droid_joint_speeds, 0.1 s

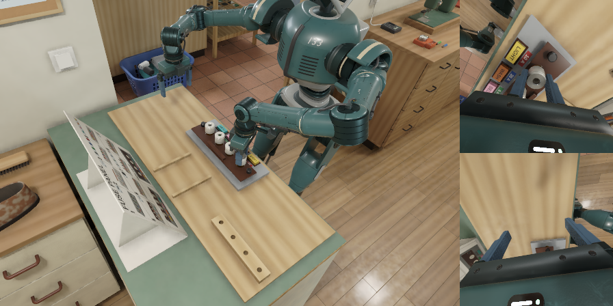R joints 64 59 -58 108 -100 102 129, 433 -292 142, 0 0 -100, -99 -10 0, 110. L joints 98 30 -113 108 -89 70 -165, 408 96 77, 0 0 -100, 89 46 0, 35. Torso joints 434. Base. Camera 910 639 873, -44 -53 -73, -80 59 5

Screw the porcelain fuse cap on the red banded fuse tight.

[0.00, 0.00, 0.00, 0.00, 0.00, 0.00, 0.00, 0.00, 0.00, 0.01, 0.00, 0.01, 0.00, 0.00, -0.01, 0.55, 0.000, 0.000, 0.000, 0.00]
